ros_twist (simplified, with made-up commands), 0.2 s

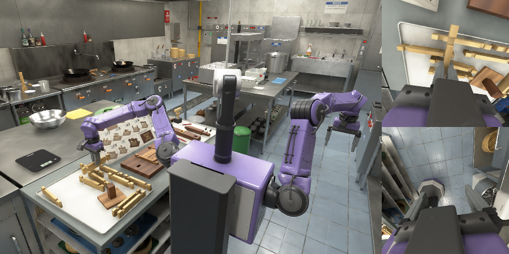R 528 -363 298, 0 0 -100, 0 -100 0, 94. L 31 704 103, 0 1 -100, 2 -100 -1, 11. Base. Camera -628 -271 805, 78 47 -42, 52 -85 2

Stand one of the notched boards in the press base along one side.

right_twist: {linear: {x: 0.000, y: 0.000, z: 0.000}, angular: {x: 0.00, y: 0.00, z: 0.00}}
right_gripper: {position: 0.094}
left_twist: {linear: {x: 0.177, y: -0.086, z: 0.002}, angular: {x: 0.00, y: 0.00, z: 0.00}}
left_gripper: {position: 0.000}
cmd_vel: {linear: {x: 0.000, y: 0.000}, angular: {z: 0.00}}
